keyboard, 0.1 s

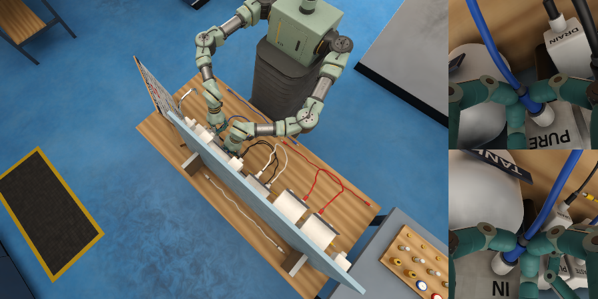R -91 1075 470, 3 94 -34, 71 -26 -65, 8, tips 0 -15 133, 9 7 132, -3 9 131. L -33 1122 384, -23 97 -6, 69 12 -71, 8, tips 0 14 133, 10 -8 132, -2 -10 131. Base. Camera 1301, -5 94 33, 100 5 0

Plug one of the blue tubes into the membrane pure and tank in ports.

R> x8 thumb 0 1 0 index -1 -1 -1 middle 1 0 -1 L> x8
